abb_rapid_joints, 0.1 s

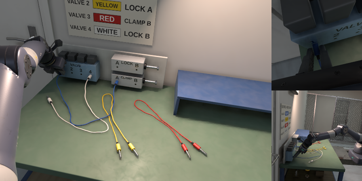R joints -24 77 23 -19 48 33, 809 283 61, 60 1 -80, 0 -100 -1, 17. Torso joints 516. Base. Camera 33 -210 555, 82 13 -56, 19 -98 6
MoveAbsJ [-24.4,76.5,22.6,-18.7,47.7,33.0], vmax, fine, tool0;
g_MoveTo 16.5;
Set_torso [515.6];
Set_base [0.0,0.0,0.0];

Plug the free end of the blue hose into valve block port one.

MoveAbsJ [-24.5,76.5,22.8,-18.9,47.5,33.2], vmax, fine, tool0;
g_MoveTo 34.2;
Set_base [-0.2,0.0,0.0];
